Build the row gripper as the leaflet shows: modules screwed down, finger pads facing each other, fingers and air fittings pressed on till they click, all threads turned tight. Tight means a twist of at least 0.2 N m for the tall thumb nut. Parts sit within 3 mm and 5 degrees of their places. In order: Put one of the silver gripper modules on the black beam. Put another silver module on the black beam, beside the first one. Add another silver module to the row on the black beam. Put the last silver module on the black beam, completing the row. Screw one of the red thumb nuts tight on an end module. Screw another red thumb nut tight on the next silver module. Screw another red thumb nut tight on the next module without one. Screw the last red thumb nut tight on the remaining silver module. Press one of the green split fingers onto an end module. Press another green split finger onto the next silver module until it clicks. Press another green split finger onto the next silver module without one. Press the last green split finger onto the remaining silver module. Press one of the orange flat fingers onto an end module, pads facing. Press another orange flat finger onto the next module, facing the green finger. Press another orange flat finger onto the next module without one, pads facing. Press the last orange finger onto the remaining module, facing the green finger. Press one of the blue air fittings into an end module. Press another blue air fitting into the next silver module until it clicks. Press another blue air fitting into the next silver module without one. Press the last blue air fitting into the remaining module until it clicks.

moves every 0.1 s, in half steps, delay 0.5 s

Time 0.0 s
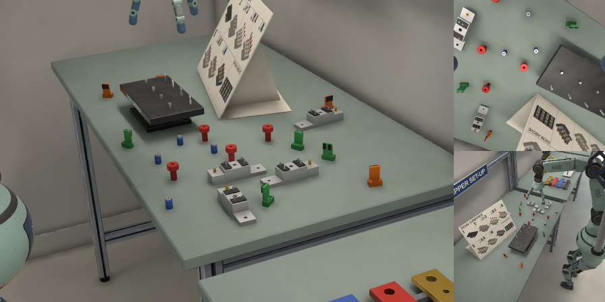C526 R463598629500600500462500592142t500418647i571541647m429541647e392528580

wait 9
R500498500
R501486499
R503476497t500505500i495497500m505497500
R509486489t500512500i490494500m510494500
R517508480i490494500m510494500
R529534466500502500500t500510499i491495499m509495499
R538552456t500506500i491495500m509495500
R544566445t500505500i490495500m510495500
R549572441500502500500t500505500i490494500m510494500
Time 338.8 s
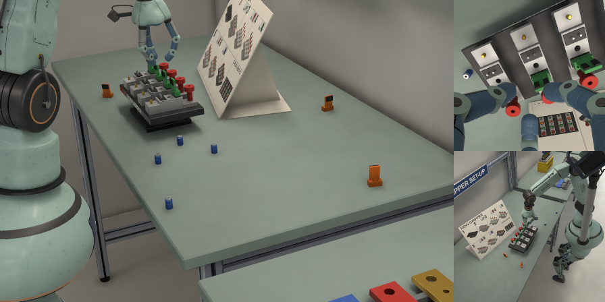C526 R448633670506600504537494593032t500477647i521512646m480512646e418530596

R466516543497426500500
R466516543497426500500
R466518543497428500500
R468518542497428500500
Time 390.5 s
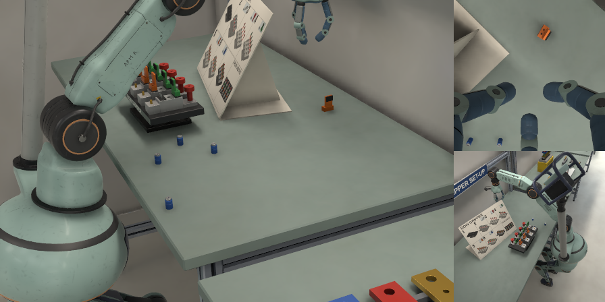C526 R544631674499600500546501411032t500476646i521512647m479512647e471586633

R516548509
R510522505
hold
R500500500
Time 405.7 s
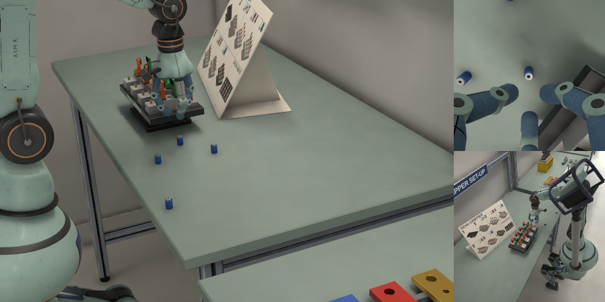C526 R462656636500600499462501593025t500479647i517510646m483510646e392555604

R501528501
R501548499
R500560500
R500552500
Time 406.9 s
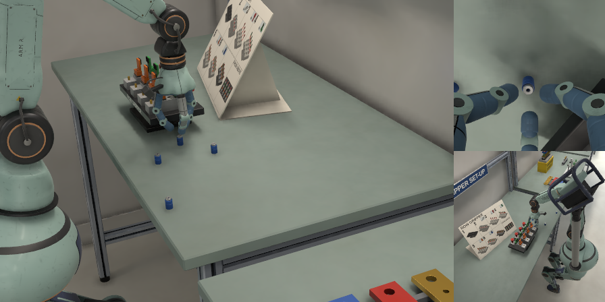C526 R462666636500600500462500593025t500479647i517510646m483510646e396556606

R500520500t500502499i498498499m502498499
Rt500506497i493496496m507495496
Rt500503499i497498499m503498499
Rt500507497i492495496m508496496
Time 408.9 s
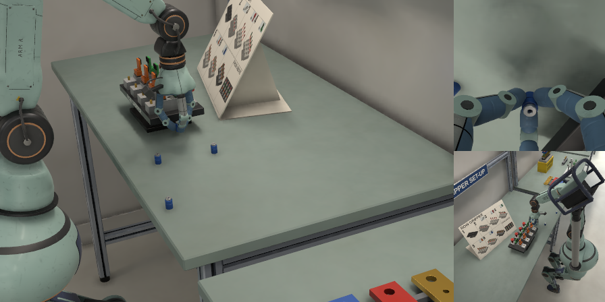C526 R462660636500600500462500593009t500488645i511507645m490506645e393555605

R451470583499480501500
R446488593499478501500
R445498597500476503500
R445502594500476503500t500510495m512495494
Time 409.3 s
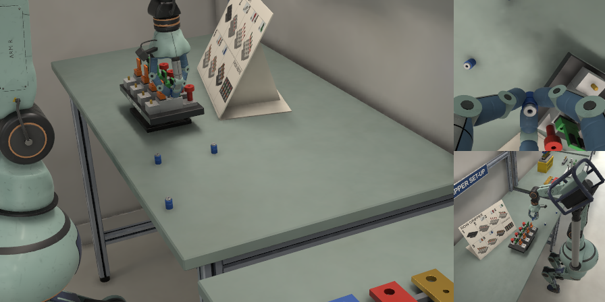C526 R459640641500600499458501591009t500488645i511507645m490506645e386554600

R443502596500476503500
R443504596500476503500
R443504596500476503500
R445508594500476503500
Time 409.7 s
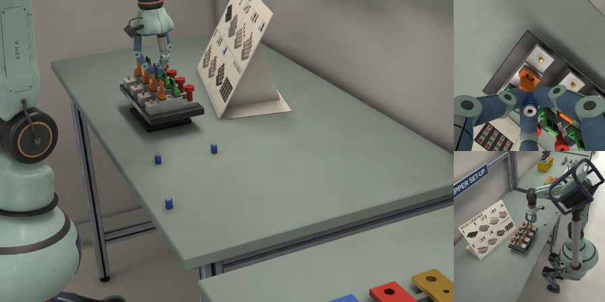C526 R448636660500600498444502583009t500488645i511507645m490506645e391555599

R446516590501476501500
R454538575501480501500
R467554556501486501500
R483556532501492501500
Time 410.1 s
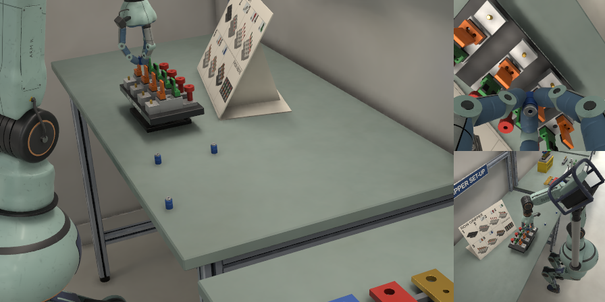C526 R436636680500600496430503572009t500488645i511507645m490506645e398556606

R494544511
R497524503
hold
Ri486491491m513495493
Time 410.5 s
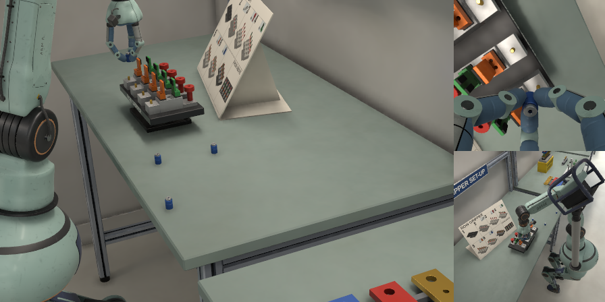C526 R426642696500600495421503561009t500488645i511507645m490506645e402558618

hold
hold
R501506499
R501510499503500500500
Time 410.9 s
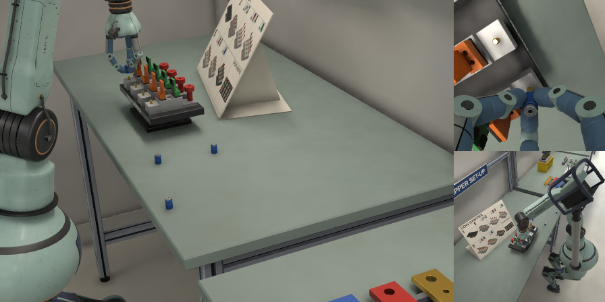C526 R425648697500600496420502560009t500488645i511507645m490506645e403559621

R501510501
R501510501
R500512500
R500512500
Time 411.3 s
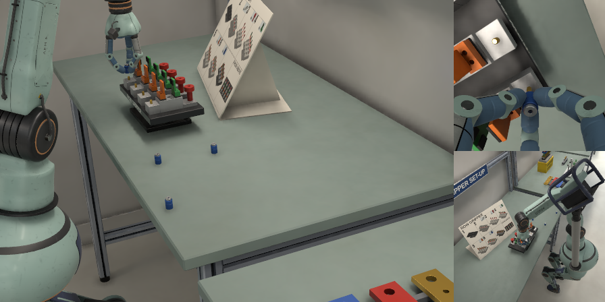C526 R425649697500600496420502560009t500488645i512506645m490507645e403559621

R501510499
R501510499
R500506500
hold
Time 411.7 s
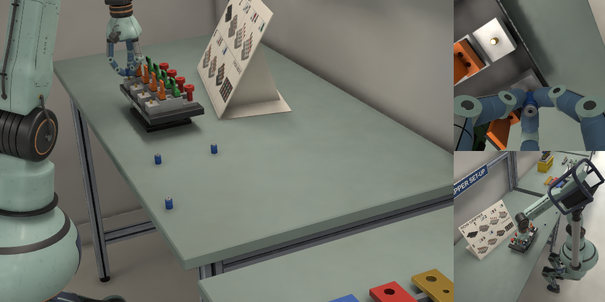C526 R426651698500600497420501560009t500488645i512506645m490507645e403559621

hold
R500504500t501517490i477487483m521489486
R500510500t501525483i468482472m529484475
R500514500t501525483m530484475
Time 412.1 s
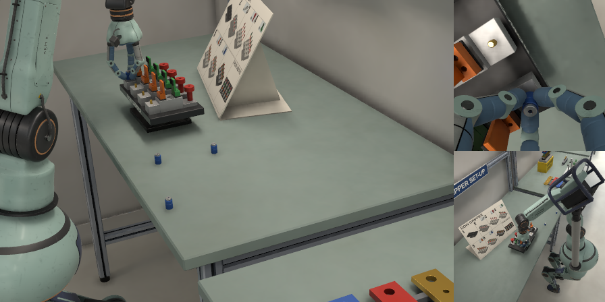C526 R426653697500600497420501560009t500488645i512506645m490507645e403559622

R500518500t501524483i467482471
R500518500t501524484
R500520500i468482473m529483475
R500522500
hold
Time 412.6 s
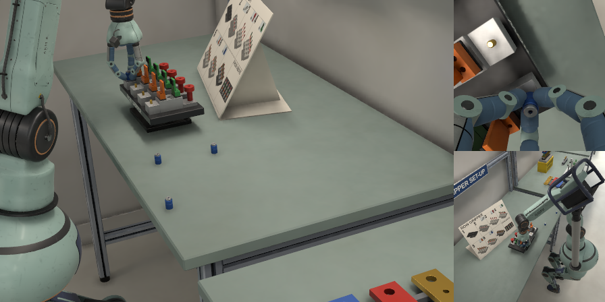C526 R426654697500600498420501560007t500489644i511506645m491505644e403560622

R500524500
hold
hold
Rt500525483i467481472m530483473
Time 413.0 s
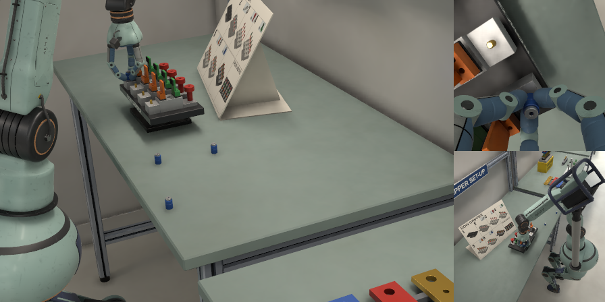C526 R426654697500600498420501560007t500489644i511507644m491505643e403560622

R500526500m531483473
Ri467481471
R500528500
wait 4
R501506501500500500500
R500508500
R500504500
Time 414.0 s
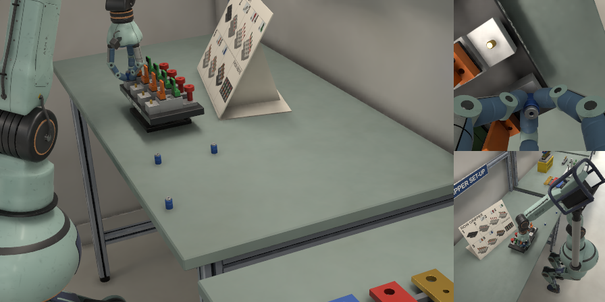C526 R426654697500600498420501560007t500490644i511507644m491505643e403560622

R499498499t500520488i473484480m525486481
R500498500t500507497i490494495m510495495
R500498500t500499500i501500500m500501500
Rt500497500i502501500m498501500
Rt500496499i504502499m497502499
Rt500492500i506503500m493504500
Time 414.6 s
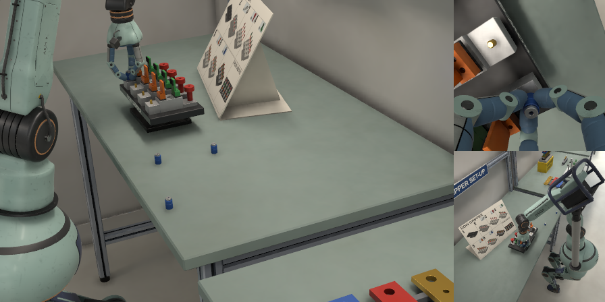C526 R426654697500600498420501560007t500489644i511507644m491505643e403559621

Rt500491501i507504501m491505501
Rt500490503i504502502m492505503
Rt500492503m493504503
Rt500495502m495502502
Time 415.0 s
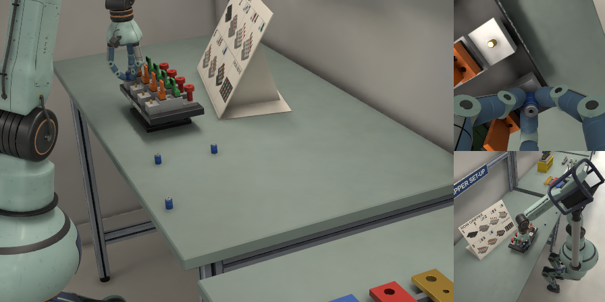C526 R426653697500600498420501560013t500486645i513508645m488506645e403559621

Rt500502500i494496498m503497499
Rt500509497i489494495m509493496
Ri489494495m510492496
R501500501t500504499i496498498m504497499
